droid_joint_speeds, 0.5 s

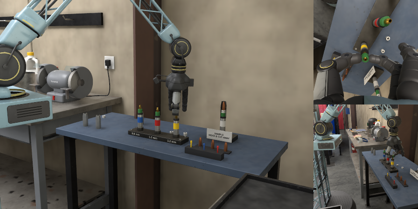R joints 11 37 -16 104 20 42 -78, 673 -234 126, 2 7 -100, 78 62 6, 14, tips 0 -21 157, 30 95 176, 0 16 159, -30 95 176. Torso joints 559. Camera -339 -1161 449, 68 70 -20, 72 -69 0

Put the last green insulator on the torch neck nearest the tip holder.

[0.01, 0.03, 0.02, 0.01, 0.01, -0.04, -0.01, 1.00, 0.000, -0.007, 0.003, 0.000, 0.000, 0.000, 0.000, 0.009, 0.005, 0.000, 0.000, 0.000, 0.000]
